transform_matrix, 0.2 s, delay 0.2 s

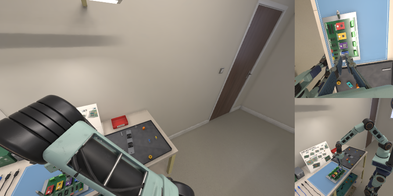R 419 362 112, -1 -1 -100, 100 9 -1, 15. Base. Camera 1 96 741, 78 -38 -51, -44 -90 0
matrix: -0.089 0.996 -0.006 0.419 0.996 0.089 -0.009 0.362 -0.009 -0.007 -1.000 0.112; gripper: 0.015
base: 0.000 0.000 0.000

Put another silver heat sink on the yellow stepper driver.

matrix: 0.001 1.000 -0.003 0.428 1.000 -0.001 -0.001 0.433 -0.001 -0.003 -1.000 0.097; gripper: 0.000
